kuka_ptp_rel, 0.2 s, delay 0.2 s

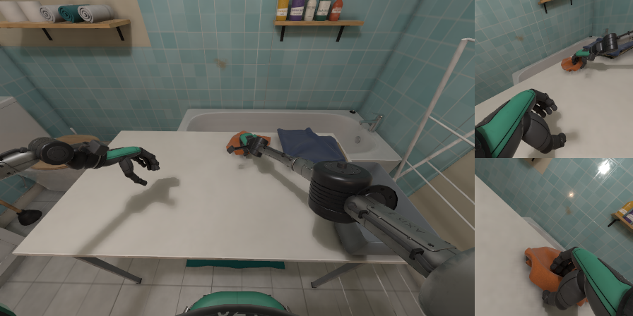R joints 68 0 -90 25 29 -17 57, 727 -32 26, 33 7 -94, 92 19 33, 43, tips 15 18 125, 21 76 125, 4 76 125, -12 77 121, -27 78 109. L joints 21 85 -31 115 90 -40 18, 446 281 168, -8 -35 -94, -98 21 0, 47, tips 15 -16 124, 21 -78 125, 4 -78 125, -12 -78 122, -28 -80 109. Torso joints 314. Base. Head 0 41. Camera 110 0 573, 71 0 -70, 0 -100 0

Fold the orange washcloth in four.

R: PTP_REL {A1 -0.03, A2 -0.45, A3 0.11, A4 -0.62, A5 2.05, A6 -0.64, A7 -2.21}
R: GRIP(29.0)
R: SET_thumb({thumb_x 0.1, thumb_y 1.9, thumb_z 0.0})
R: SET_index({index_x 0.0, index_y -1.8, index_z 0.0})
R: SET_middle({middle_x 0.0, middle_y -3.2, middle_z 0.0})
R: SET_ring({ring_x 0.0, ring_y -1.8, ring_z 0.0})
R: SET_little({little_x -0.1, little_y -2.8, little_z 0.0})
L: PTP_REL {A1 0.05, A2 -0.15, A3 0.01, A4 -0.11, A5 -0.03, A6 -0.12, A7 -0.05}
L: GRIP(47.3)
